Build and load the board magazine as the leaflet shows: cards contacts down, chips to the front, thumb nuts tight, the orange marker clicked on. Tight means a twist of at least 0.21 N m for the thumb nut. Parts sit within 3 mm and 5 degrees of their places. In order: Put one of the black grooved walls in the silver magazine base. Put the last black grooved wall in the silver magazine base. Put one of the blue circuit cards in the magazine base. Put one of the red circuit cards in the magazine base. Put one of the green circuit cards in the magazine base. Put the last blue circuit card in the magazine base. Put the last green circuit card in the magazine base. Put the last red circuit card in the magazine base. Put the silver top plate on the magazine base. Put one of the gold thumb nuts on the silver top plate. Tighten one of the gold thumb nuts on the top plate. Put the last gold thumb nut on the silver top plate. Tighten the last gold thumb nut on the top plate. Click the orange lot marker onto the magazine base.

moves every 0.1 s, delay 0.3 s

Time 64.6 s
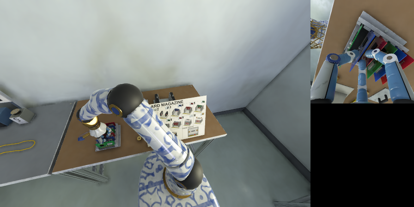C548 R413668323500600499479501598016t500485646i514508646m486508647e474556301

Rt500505500i496498500m504497500
Rt500499500i496497500m505497500
Rt500499500i496497500m500500499
Ri495496499
Rt500508496i493496495m508495495
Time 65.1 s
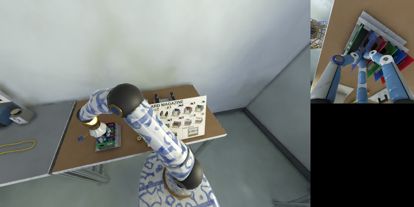C548 R413668323500600499479501598004t500491647i509506647m491506647e474556301

Rt500514493i487492490m516491491
Rt500519490i482489485m522488486
Rt500517491m520488486
hold
hold
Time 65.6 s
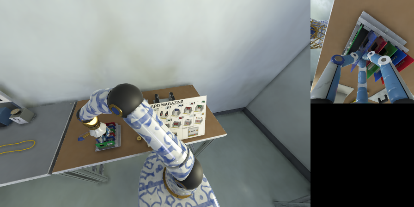C548 R413668323500600499479501598000t500491646i506504646m494504646e474556301

R500488500
R500476500
R501465500
R501459501
R504456503
R509458507
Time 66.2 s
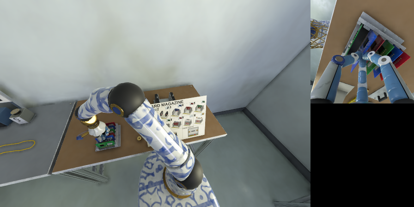C548 R413663323500600499479501598000t500492646i505504646m495504646e476554299

R522469521500501499500
R536482536
R545490545
R546493546500500499500
R546494546500501498500
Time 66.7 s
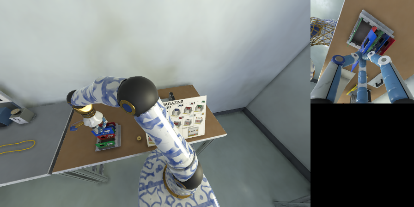C548 R417643327500600500479500598000t500492646i505504646m495504646e485546296

R545495546
R546495547
R545495547501500499500e516502517
R545494547501501498500
R545494547
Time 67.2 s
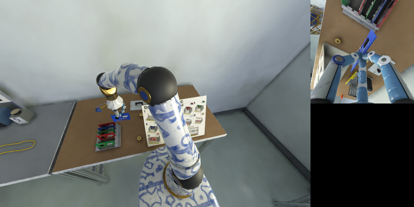C548 R441639351502600499480501598000t500492646i505504646m495504646e496543301

R545494547
R546494546500501499500
R546495546500501498500
R546496546
R546498545
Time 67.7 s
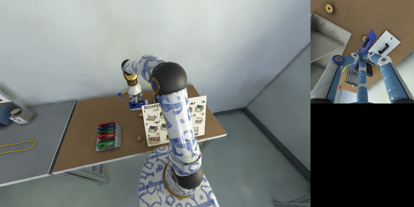C548 R465636376503600500481501598000t500492646i505504646m495504646e504546311

R547499545501501499500
R547501544
R547503543
R543506539501500499500
R537508534
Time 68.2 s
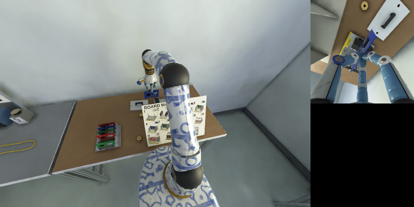C548 R490634400505600499483502598000t500492646i505504646m495504646e510554324

R528510526502501499500
R519510518
R510506508501500499500
R503502502
R500499500
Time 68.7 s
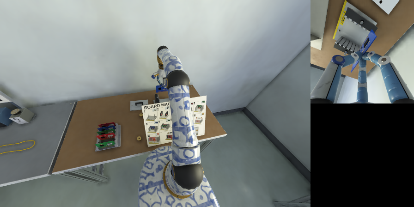C548 R511637419506600499483502599000t500492646i505504646m495504646e517570339

hold
R500500500
R499506500499501499500
R498511500
R498512501499501499500
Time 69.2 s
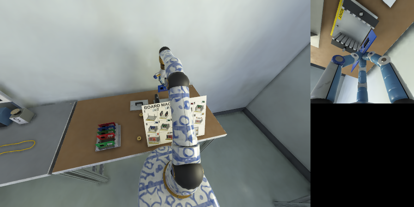C548 R514639422507600500483501599000t500492646i505504646m495504646e518572340

R500510500
R500508500
R500507500
R499505500
R498503499
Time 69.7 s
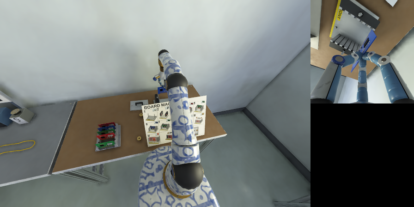C548 R514644422508600498485503599000t500492646i505504646m495504646e517574342

R498503499
R499503500500500501500
R500505501500500502500
R502508501499500503500
R503511500499500504500
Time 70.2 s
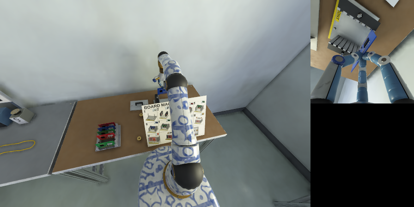C548 R513647422508600498485503599000t500492646i505504646m495504646e517574342

R504511500500500504500
R503507500
R501502500500500501500
hold
hold
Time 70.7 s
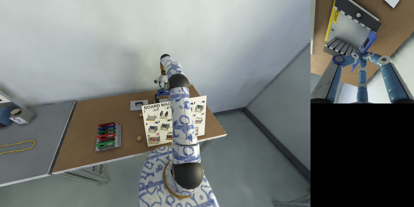C548 R514652422503600498485503599000t500492646i505504646m495504646e519576343

R500508500
R500518500
R501525501500500501500
R501526500
R501524500
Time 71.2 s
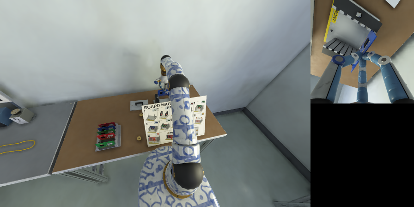C548 R514654422502600497485503599000t500492646i505504646m495504646e519576343

R500518501
R500509500
R500503500
hold
hold
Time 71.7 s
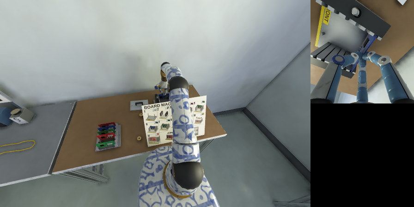C548 R514666422501600497485503599000t500492647i505504646m495504646e520580345

Rt500508496i491494494m510494494
Rt500501500i499500500m501500500
Rt500499500i501500500m499500500
Rt500499500i501501500m499500500
Rt500498499i501500499m498500499
Rt500498499i502501499m498501499
Rt500496499i504502500m496502500
Rm496502501
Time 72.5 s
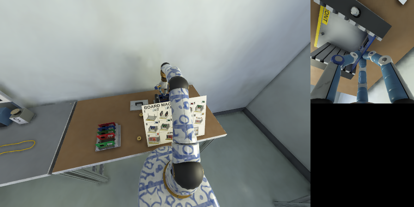C548 R514666422501600497485503599003t500489647i507505647m493505646e520580345

Rt500498500i504502501
Rm498501500
hold
Rm499500500
hold
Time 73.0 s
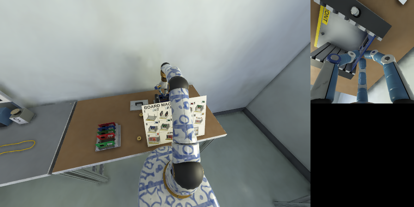C548 R514666422501600497485503599012t500485646i512507647m489507646e520580345

hold
R500488500
R498476498t500498500i502501500m498501500
R489469489
R478468478500499500500m498501500
R465473467
R456481459500499500500
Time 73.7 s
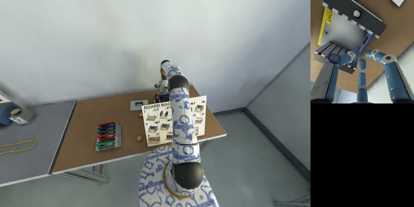C548 R513660421501600498485502599015t500484646i513508647m487508646e520578344

R451488455
R450492454
R450497454
R450500455499499501500
R449503455
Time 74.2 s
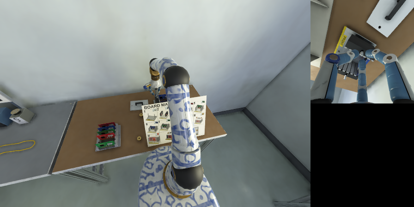C548 R493649402501600499483501599018t500483646i515509647m486508646e512559330

R450505455500499500500
R450507455
R449508456
R450509457
R450509456500499501500
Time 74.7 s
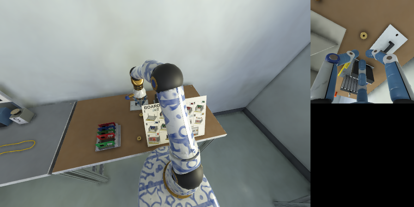C548 R466650378501600500482501598018t500483646i515509647m486508646e503550317

R450508456
R450508455
R450507456
R450507456500499500500
R454507459
